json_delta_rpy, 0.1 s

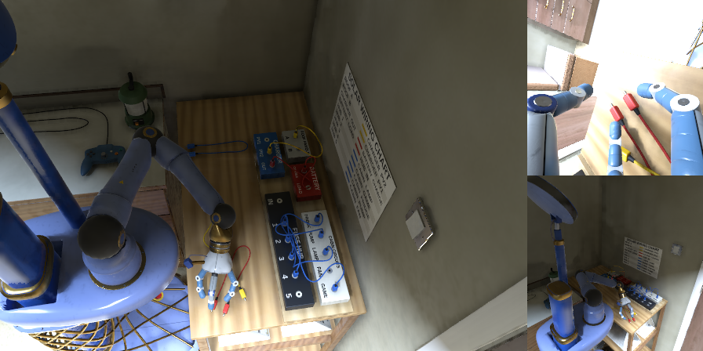R 320 -111 832, -20 -71 -68, 19 65 -73, 66, tips 0 -41 146, 35 20 147, -35 21 146. Base. Camera 350 -536 2098, 12 55 -83, 99 -15 4

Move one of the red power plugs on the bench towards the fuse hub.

{}
